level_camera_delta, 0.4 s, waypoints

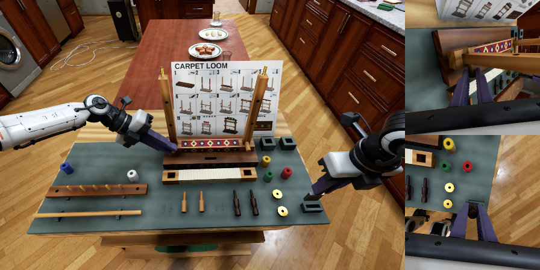R 322 476 227, 0 99 12, 100 -1 3, 19. L -107 517 390, 71 71 0, 71 -71 5, 15. Base. Head 0 49. Camera 612, 0 75 66, 100 0 0

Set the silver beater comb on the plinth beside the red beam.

R418474544500500501490 L500500502500500500514
